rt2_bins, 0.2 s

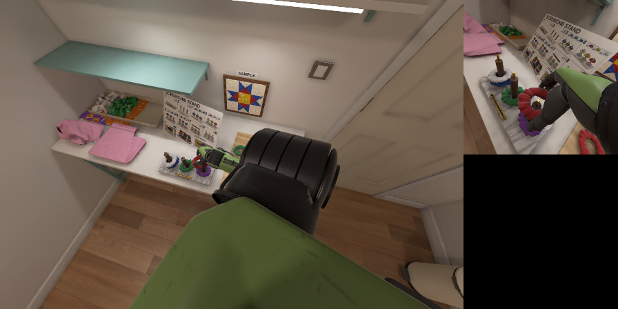R 427 -292 904, 23 25 -94, 73 -68 0, 81, tips 15 -2 125, 24 94 126, 6 94 126, -10 43 56. Base. Head -58 60. Camera 85 -57 1640, 26 -42 -87, -85 -53 0

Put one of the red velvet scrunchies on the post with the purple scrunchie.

0 128 128 111 128 128 131 79 128 128 128 128 128 128 128 128 128 128 128 128 128 128 128 128 128
